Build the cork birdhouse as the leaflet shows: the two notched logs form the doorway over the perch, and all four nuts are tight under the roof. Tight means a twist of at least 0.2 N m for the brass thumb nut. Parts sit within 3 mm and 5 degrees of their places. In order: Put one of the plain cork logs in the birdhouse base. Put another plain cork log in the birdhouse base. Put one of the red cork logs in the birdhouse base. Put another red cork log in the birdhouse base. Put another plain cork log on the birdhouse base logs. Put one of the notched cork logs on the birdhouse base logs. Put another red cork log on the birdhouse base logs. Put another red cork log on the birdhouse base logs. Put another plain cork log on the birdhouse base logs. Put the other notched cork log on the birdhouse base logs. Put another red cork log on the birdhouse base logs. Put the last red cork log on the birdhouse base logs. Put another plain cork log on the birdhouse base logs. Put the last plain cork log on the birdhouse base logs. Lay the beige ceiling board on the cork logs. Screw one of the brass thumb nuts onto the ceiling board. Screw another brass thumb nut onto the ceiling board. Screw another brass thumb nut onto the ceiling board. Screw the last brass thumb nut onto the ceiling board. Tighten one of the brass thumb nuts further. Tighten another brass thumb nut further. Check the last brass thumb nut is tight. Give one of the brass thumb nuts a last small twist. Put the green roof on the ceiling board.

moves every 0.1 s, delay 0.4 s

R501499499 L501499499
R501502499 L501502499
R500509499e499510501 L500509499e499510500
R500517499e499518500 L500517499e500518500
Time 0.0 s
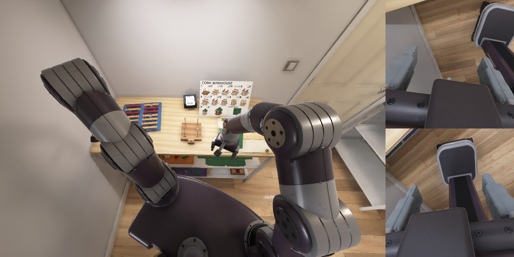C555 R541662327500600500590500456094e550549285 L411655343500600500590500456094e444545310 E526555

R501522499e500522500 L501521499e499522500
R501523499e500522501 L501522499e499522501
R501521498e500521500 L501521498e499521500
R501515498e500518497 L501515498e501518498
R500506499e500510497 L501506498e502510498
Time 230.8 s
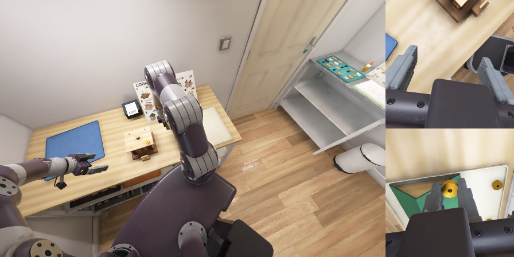C559 R457692369501600501449500586025e474572342 L386672306528588539581500442094e405570252 E448559

R458485468499461501500
R457485469499460501500
R458486469499460501500
R460489468499460500500
R463491470499463500500
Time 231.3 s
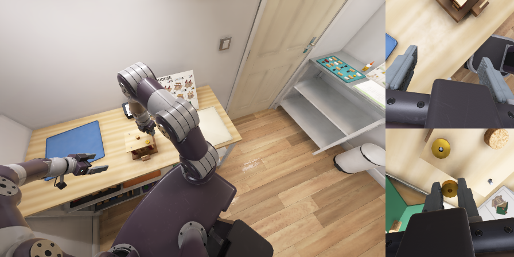C559 R434683351500600501404500528025e462566328 L386672306528588539581500442094e405570253 E448559

R468493474499469501500
R479500483500480501500
R490506491500490501500
R497505497
hold
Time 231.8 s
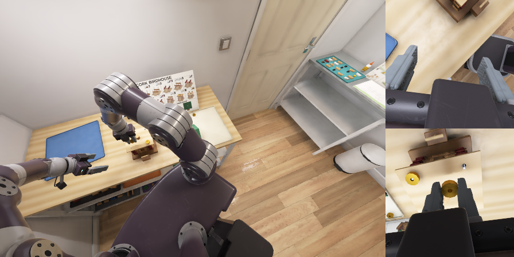C558 R414678336501600500409501459025e453566316 L386672306528588539581500442094e406570253 E448559

hold
hold
R501504499
R501509499
R502511500
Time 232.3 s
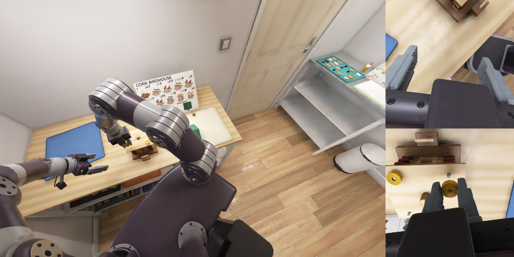C559 R411680333500600500413500451025e451568315 L386672306528588539581500442094e405570253 E448559

R502512501
R501512501
R501510501
R501506501
R502504500
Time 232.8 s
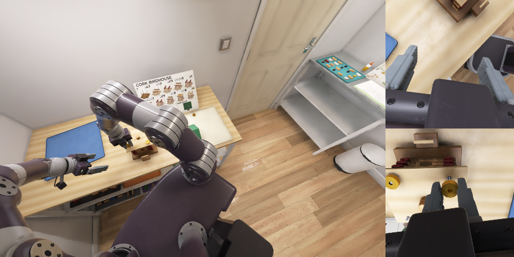C559 R411685334500600500413500452025e449572316 L386672306528588539581500442094e405570253 E448559

R501504499
R500503499
R500502500
R500502500
hold
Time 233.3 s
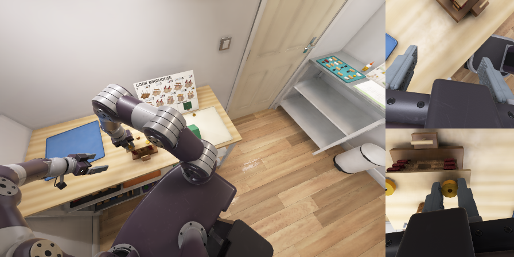C559 R411689334500600500413500452025e448574317 L386672306528588539581500442094e406570253 E448559

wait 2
R501500500
R501501500500504500500
R501500499500525500500
R502500499500547500500
R502500499500556500500
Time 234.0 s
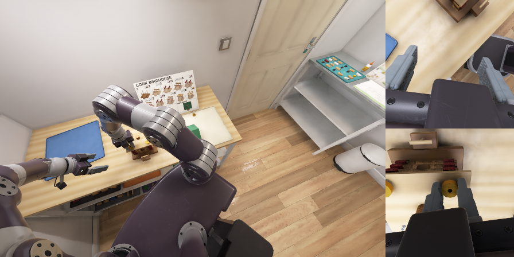C559 R411690334500600500413500452025e447576317 L386672306528588539581500442094e405570253 E448559

R502500499500557500500
R502500499500558500500
R502501499500558500500
R502501499500559500500
R502501499500557500500
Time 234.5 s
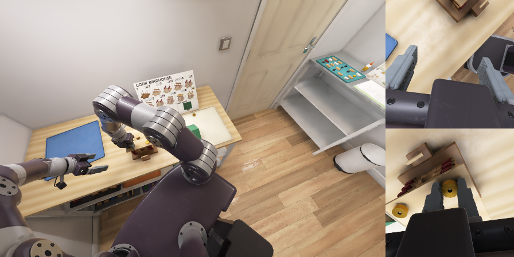C559 R411690334500600500400500509025e448576317 L386672306528588539581500442094e405570253 E448559

R502501499500557500500
R501501499500558500500
R501501499500559500500
R501501499500558500500
R501501499500558500500
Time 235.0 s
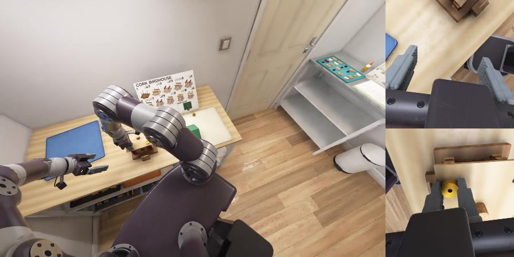C558 R411690334500600500475500597025e448576317 L386672306528588539581500442094e405570253 E448559

R502501499500558500500
R502501499500558500500
R502501499500558500500
R501501499500558500500
R501501500500558500500
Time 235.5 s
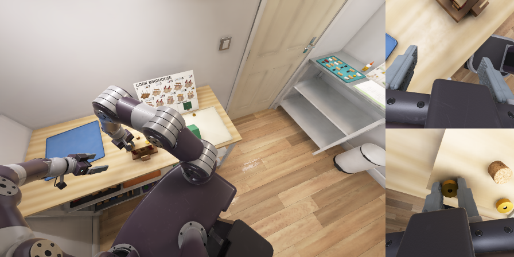C558 R411690334500600500577500564025e447576317 L386672306528588539581500442094e405570253 E448559

R502501500500558500500
R502500500500557500500
R502500500500557500500
R502501500500554500515
R502501500500534500500
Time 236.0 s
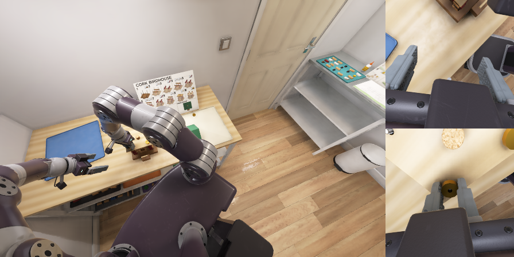C558 R411690334500600500591500458025e447576317 L386672306528588539581500442094e405570253 E448559

hold
hold
R501498499500496500500
R501498499500475500500
R501499499500453500500
